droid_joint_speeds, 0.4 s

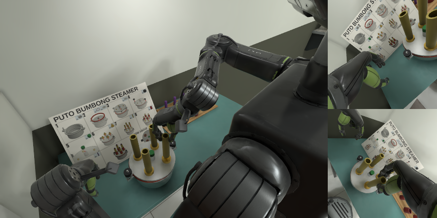R joints 97 0 -91 122 58 -92 99, 313 115 1038, 2 -1 -100, 92 40 2, 18, tips 15 30 124, 24 62 125, 6 64 125, -10 43 56, -22 42 51. L joints 9 25 33 127 49 -112 -21, 369 369 972, 0 0 -100, -93 36 0, 41, tips 15 -19 124, 23 -75 125, 6 -75 125, -10 -40 66, -22 -39 60. Torso joints 458. Base. Camera 11 356 1470, 61 -49 -62, -66 -75 -6

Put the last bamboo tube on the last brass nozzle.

[-0.02, -0.01, -0.08, 0.01, -0.05, 0.04, 0.05, 0.96, 0.000, 0.000, 0.000, 0.000, 0.000, 0.000, 0.000, 0.000, 0.000, 0.000, 0.000, 0.000, 0.000, 0.000, 0.000, -0.01, -0.01, 0.00, 0.00, -0.01, 0.01, -0.01, 0.58, 0.000, 0.000, 0.000, 0.000, 0.000, 0.000, 0.000, 0.000, 0.000, 0.000, 0.000, 0.000, 0.000, 0.000, 0.000, 0.005, 0.000, 0.000, 0.000]
